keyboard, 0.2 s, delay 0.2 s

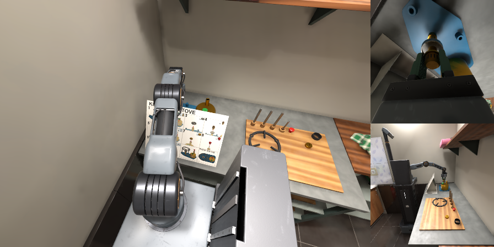R -50 698 741, 0 100 0, 65 0 76, 30. Base. Head -75 52. Camera 835, 0 79 61, 100 0 0

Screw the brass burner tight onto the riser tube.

> e18 x4
